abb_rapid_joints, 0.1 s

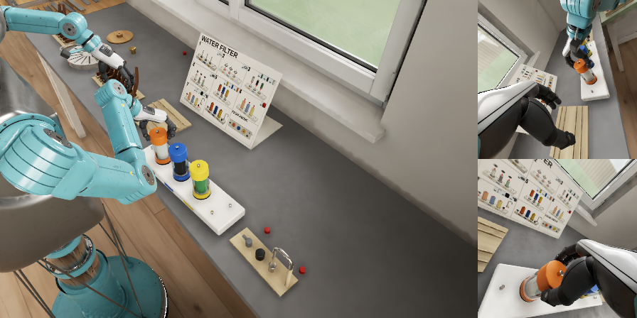R joints 35 -7 -61 95 -15 -115 84, 411 23 149, 0 1 -100, 85 -52 0, 51, tips 14 11 124, 24 78 125, 6 78 126. L joints 73 73 -81 117 87 -47 -14, 422 252 234, 0 0 -100, -58 82 0, 62, tips 15 -8 125, 24 -85 126, 6 -85 126. Torso joints 385. Base. Camera 2 -773 948, 48 49 -73, 71 -70 0
T_ROB_R: MoveAbsJ [34.6,-6.7,-61.0,94.7,-15.2,-114.8,83.6], vmax, fine, tool0;
T_ROB_R: g_MoveTo 51.4;
T_ROB_R: Set_thumb [14.3,11.4,124.2];
T_ROB_R: Set_index [24.1,77.7,125.5];
T_ROB_R: Set_middle [6.4,78.0,125.7];
T_ROB_L: MoveAbsJ [73.1,72.6,-80.6,117.3,87.4,-47.0,-13.5], vmax, fine, tool0;
T_ROB_L: g_MoveTo 62.5;
T_ROB_L: Set_thumb [14.7,-7.9,124.7];
T_ROB_L: Set_index [24.0,-85.5,125.6];
T_ROB_L: Set_middle [6.3,-85.3,125.8];
Set_torso [384.6];
Set_base [0.0,0.0,0.0];

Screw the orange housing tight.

T_ROB_R: MoveAbsJ [34.6,-6.9,-60.9,94.4,-15.4,-115.0,83.9], vmax, fine, tool0;
T_ROB_R: g_MoveTo 55.4;
T_ROB_R: Set_thumb [14.1,9.5,124.1];
T_ROB_R: Set_index [24.2,80.5,125.3];
T_ROB_R: Set_middle [6.5,80.7,124.8];
T_ROB_L: Set_thumb [14.8,-8.0,124.7];
T_ROB_L: Set_index [23.8,-86.1,125.6];
T_ROB_L: Set_middle [6.3,-85.5,125.8];
Set_base [0.0,-0.1,0.0];
